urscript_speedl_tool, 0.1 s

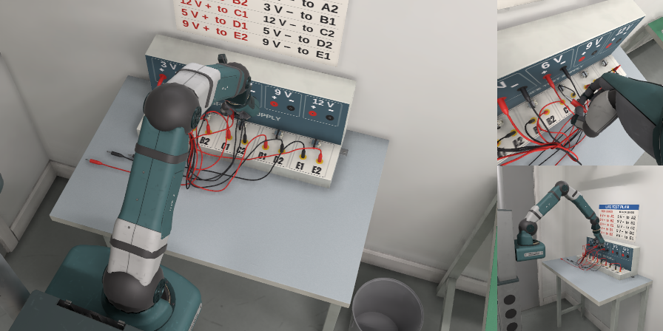R -45 1323 1037, -53 83 18, 85 51 15, 0, tips 17 37 105, 19 56 108, 6 44 63. Base. Camera 1517, 0 83 55, 100 0 0

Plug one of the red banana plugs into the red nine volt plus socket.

speedl(in_tool([-0.005, 0.105, -0.083, 0.03, 0.27, 0.69]), a=5)
rq_move(255)
set_thumb([0.000, 0.000, 0.000])
set_index([0.000, 0.000, 0.000])
set_middle([0.000, 0.000, 0.000])
set_base([0.000, 0.000, 0.00])
